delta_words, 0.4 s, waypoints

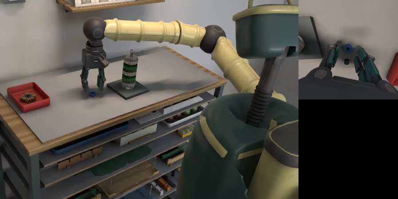R -137 695 1207, 0 100 0, -92 0 -40, 48. Camera 756, 7 52 85, 99 -12 0

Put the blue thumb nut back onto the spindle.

R down 29 near 1 ccw 4
